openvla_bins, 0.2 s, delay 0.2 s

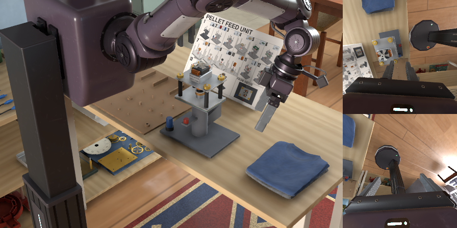R 218 4 1269, -38 82 43, -15 40 -90, 110. L 47 -239 1693, 2 84 55, -84 31 -45, 32. Base. Camera 1914, -1 -83 -55

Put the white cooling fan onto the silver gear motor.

done
